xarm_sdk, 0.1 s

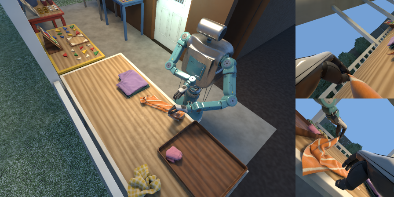R 422 87 863, 52 1 -85, 85 0 52, 43, tips 15 18 125, 21 76 126, 4 76 125. L 636 205 946, 63 -34 -70, -61 34 -72, 0, tips 12 -38 125, 21 -48 125, 9 -50 127. Base. Camera 1232 637 1970, -41 -49 -77, -80 60 4
right.set_servo_cartesian([421.7, 87.1, 862.9, 148.7, -0.4, 90.5])
right.set_gripper_position(381)
right.move_thumb(14.5, 18.0, 124.7)
right.move_index(21.3, 75.9, 125.8)
right.move_middle(3.8, 76.2, 125.3)
left.set_servo_cartesian([636.3, 204.7, 946.2, -134.3, 0.3, -118.4])
left.set_gripper_position(0)
left.move_thumb(12.1, -38.5, 124.9)
left.move_index(21.4, -47.8, 124.8)
left.move_middle(8.6, -50.5, 126.7)
base.move(0.0, 0.0, 0.0)

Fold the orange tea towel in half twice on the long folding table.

right.set_servo_cartesian([420.9, 88.7, 863.2, 148.7, -0.2, 90.5])
right.set_gripper_position(383)
right.move_thumb(14.6, 17.8, 124.7)
left.set_servo_cartesian([635.2, 206.6, 946.6, -134.2, 0.2, -118.4])
left.set_gripper_position(2)
left.move_thumb(18.1, -68.1, 111.4)
left.move_index(18.7, -32.1, 117.5)
left.move_middle(4.7, -37.5, 120.2)
base.move(-15.9, 26.7, 0.1)
